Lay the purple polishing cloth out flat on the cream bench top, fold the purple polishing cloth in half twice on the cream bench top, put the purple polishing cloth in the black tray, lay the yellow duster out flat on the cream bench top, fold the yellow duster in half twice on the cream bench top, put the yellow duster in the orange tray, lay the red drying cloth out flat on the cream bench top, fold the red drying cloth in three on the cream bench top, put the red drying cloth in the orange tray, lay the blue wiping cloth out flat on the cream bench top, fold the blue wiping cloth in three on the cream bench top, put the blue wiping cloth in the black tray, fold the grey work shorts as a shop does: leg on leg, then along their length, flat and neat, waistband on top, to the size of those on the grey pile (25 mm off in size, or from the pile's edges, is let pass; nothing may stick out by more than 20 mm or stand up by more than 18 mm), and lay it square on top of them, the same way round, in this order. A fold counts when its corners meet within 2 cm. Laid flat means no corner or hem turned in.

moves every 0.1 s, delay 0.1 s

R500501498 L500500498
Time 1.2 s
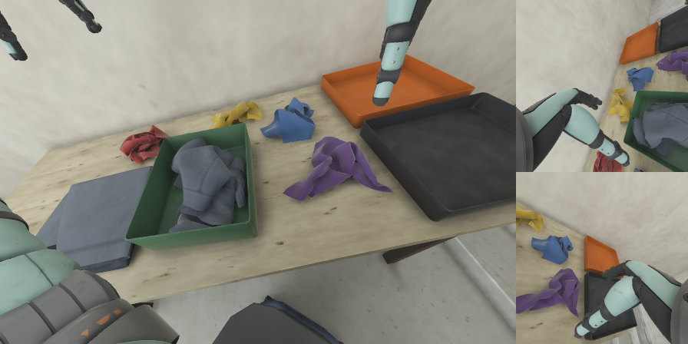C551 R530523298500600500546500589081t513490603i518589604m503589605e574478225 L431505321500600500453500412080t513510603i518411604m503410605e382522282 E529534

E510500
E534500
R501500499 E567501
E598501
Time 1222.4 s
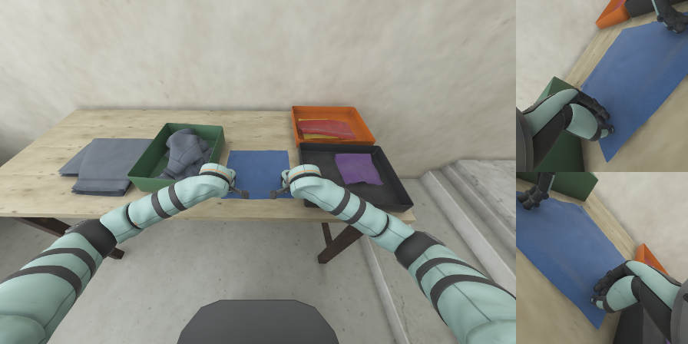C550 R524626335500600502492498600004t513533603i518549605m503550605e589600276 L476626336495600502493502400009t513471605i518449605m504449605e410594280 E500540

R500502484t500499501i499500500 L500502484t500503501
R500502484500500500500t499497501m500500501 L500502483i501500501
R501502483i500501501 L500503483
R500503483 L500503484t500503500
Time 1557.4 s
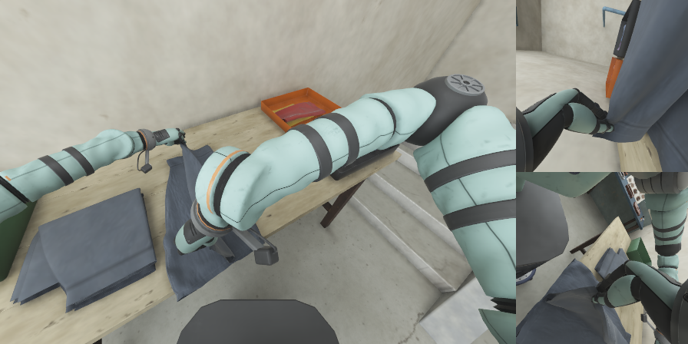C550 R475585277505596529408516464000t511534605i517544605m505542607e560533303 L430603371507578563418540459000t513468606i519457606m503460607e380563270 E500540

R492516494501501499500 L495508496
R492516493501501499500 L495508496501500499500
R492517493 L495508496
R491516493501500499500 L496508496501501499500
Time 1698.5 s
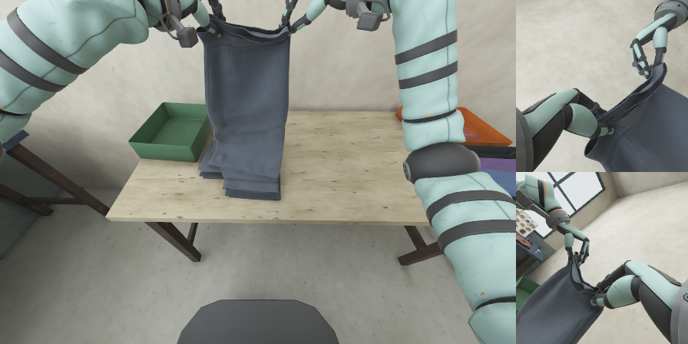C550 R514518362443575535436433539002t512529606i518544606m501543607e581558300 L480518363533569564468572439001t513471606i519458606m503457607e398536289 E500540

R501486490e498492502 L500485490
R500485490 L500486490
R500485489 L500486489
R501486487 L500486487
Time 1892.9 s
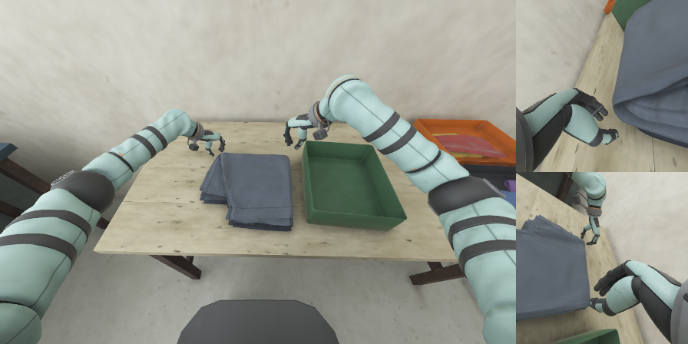C550 R527587351501600500429500570013t512526604i517552606m504553605e596570291 L458619377500600501425501434027t514481605i518441605m503441605e414571295 E500540

L499483500
L500481499
L500480499e497486503
L500480498
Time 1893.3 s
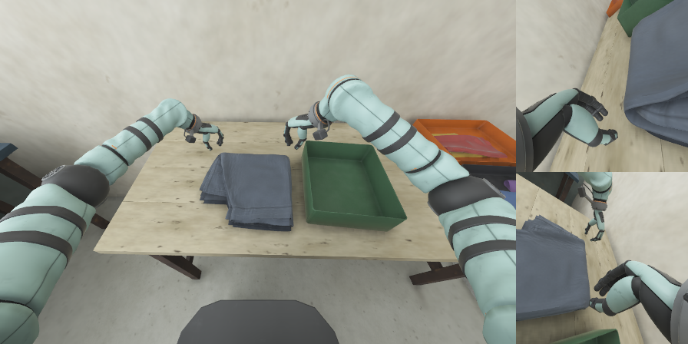C550 R527587351501600500429500570013t512526604i517552606m504553605e596570291 L457611378500600501425501434027t513481605i517441605m503441605e413568295 E500540

L499481496
L501483490499499500500
L503484483
L505485478500499500500
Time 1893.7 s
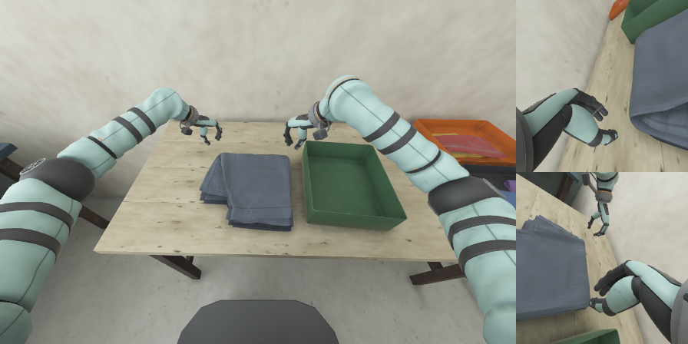C550 R527587351501600500429500570013t512526604i517552606m504553605e596570291 L458603375500600500426500433027t513481605i517441605m503441605e409563295 E500540

L506486476500499500500
L506487475
L507487475499499500500
L507487475
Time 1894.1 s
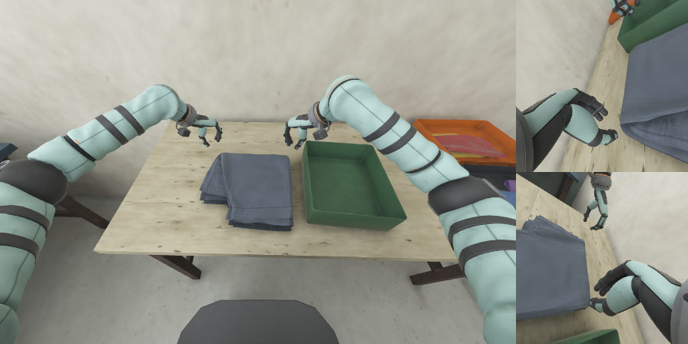C550 R527587351501600500429500570013t512526604i517552606m504553606e596570291 L460596365500600501427500432027t513481605i517441605m503441605e401560291 E500540

L507486475500499500500
L507486475500498500500
L507486476
L505489480
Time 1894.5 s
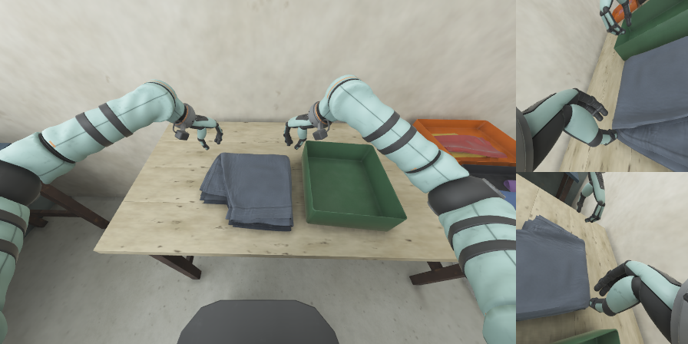C550 R527587351501600500429500570013t512526604i517552606m504553606e596570291 L463590354499600501429500430027t513481605i517441605m503441605e395556288 E500540

L503492485
L502496492
hold
hold
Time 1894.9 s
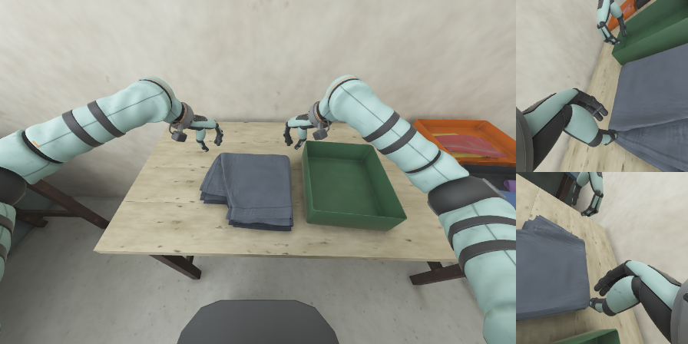C550 R527587351501600500429500570013t512526604i517552606m504553605e596570291 L464587350499600501429500430027t513481605i517441605m503441605e392553286 E500540

hold
B495500500
B486500500
L500499496500499500500 B477500500
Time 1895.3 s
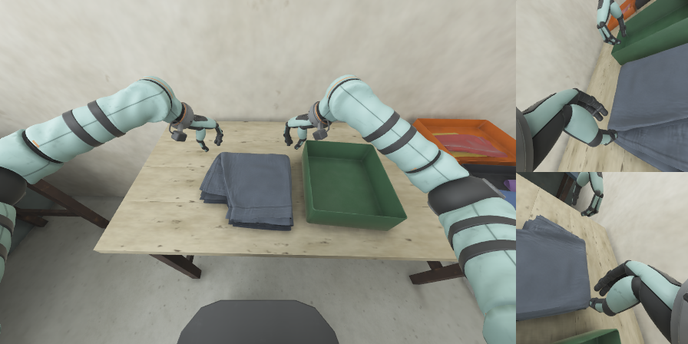C550 R527587351501600500429501570013t512526604i517552606m504553605e596569290 L465587349499600500429500430027t513481605i517441605m503441605e393553285 E500540

B468500500
B459501500
B451501500
B445500499
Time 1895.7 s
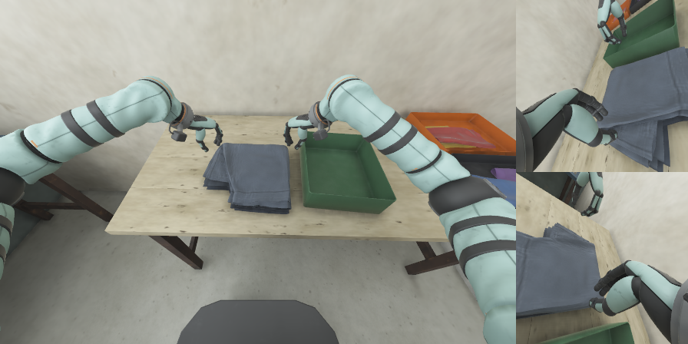C550 R527587351501600500429500570013t512526604i517552606m504553606e596569293 L464587349499600500429500429027t513481605i517441605m503441605e392553288 E500540

B440500499
B436501500
B434501500
B433501500
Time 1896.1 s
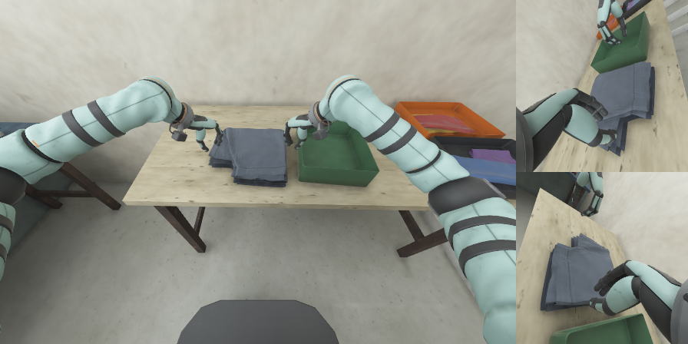C550 R527587351501600500429500570013t512526604i517552606m504553605e596570295 L464587349499600500429500429027t513481605i517441605m503441605e392553290 E500540

B434500500
B436500500
B439501500
B444501499
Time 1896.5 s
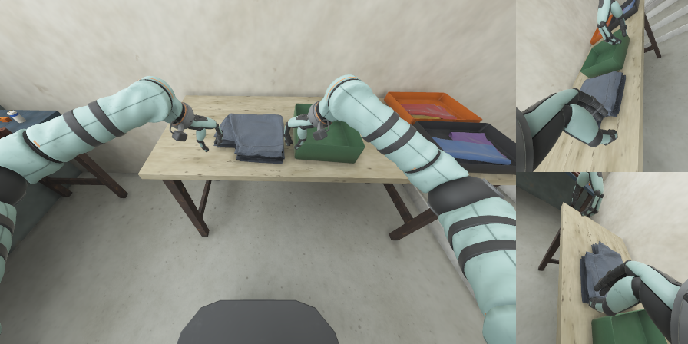C550 R527587351501600500429500570013t512526604i517552606m504553605e596570295 L464587350499600500429500429027t513481605i517441605m503441605e392553290 E500540

B450500499
B457500500
B466500500
B475500500
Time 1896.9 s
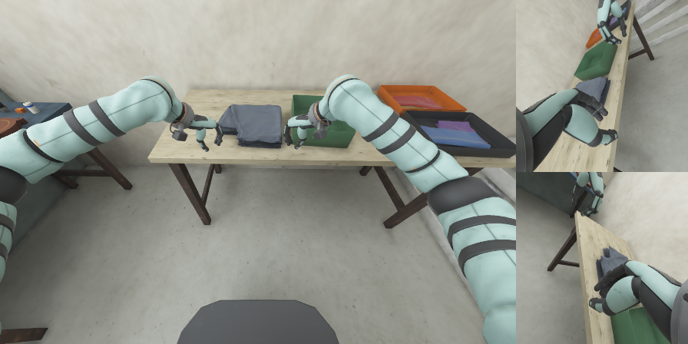C550 R527587352501600500429500570013t512526604i517552606m504553605e595570292 L464586350499600500429500429027t513481605i517441605m503441605e393553287 E500540

B484501500
hold
hold
hold
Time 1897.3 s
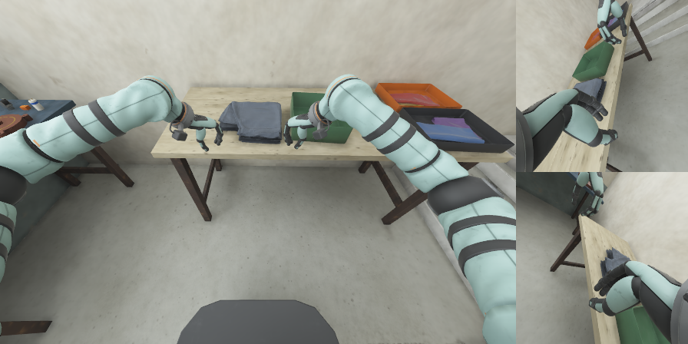C550 R527587352501600500429500570013t512526604i517552606m504553605e596570292 L465587350500600500429500429027t513481605i517441605m503441605e393553287 E500540

hold
hold
hold
hold
